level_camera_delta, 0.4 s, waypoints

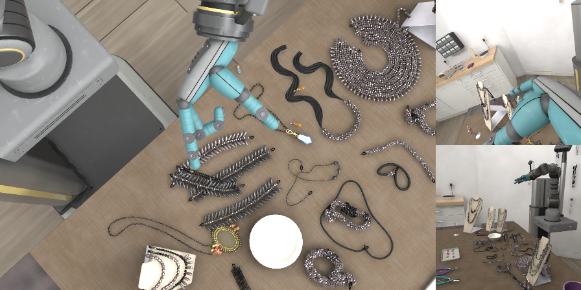R 15 543 86, 48 36 -80, -88 24 -42, 60, tips 13 -11 103, 13 89 104, 5 36 64. Camera 974, 0 99 15, 100 0 0

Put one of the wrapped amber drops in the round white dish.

R516540524502494507476t500518489i499481488m500501498
